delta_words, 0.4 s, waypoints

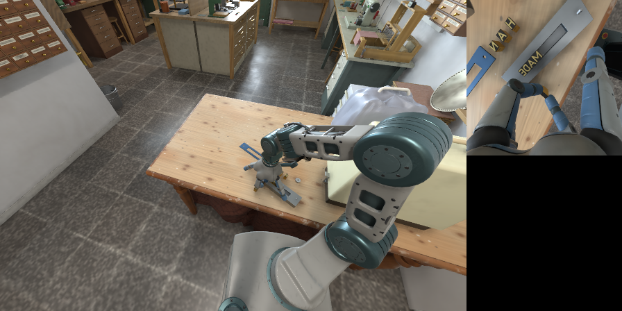R 135 648 353, 0 100 0, -70 0 -72, 13, tips 0 -17 157, 107 0 152, 0 15 157, -105 0 152. Camera 725, 0 79 61, 100 0 0

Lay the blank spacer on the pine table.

R left 46 down 32 away 19 tipaway 0 close 12t500508496i502500499m500485492r508500503
